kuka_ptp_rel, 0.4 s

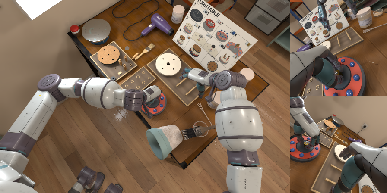R joints -50 137 88 72 117 -63 -44, 900 -215 903, 1 0 -100, 38 92 0, 119, tips 21 -14 151, 30 130 153, 6 130 154. L joints 105 26 -72 109 41 -88 63, 754 -60 807, 0 0 -100, -98 18 0, 11, tips 21 -41 153, 33 -71 154, 9 -75 154. Torso joints 280. Base. Camera 481 -184 1695, 29 18 -94, 51 -86 -1

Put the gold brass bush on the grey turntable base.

R: PTP_REL {A1 -0.01, A2 0.02, A3 0.01, A4 -0.05, A5 0.01, A6 -0.01, A7 -0.03}
L: PTP_REL {A1 -0.11, A2 -0.02, A3 -0.05, A4 -0.05, A5 -0.12, A6 0.09, A7 0.00}
L: GRIP(10.7)
L: SET_thumb({thumb_x -0.8, thumb_y 10.9, thumb_z 2.5})
L: SET_index({index_x 0.8, index_y -4.0, index_z 1.0})
L: SET_middle({middle_x 0.3, middle_y -6.9, middle_z 2.7})
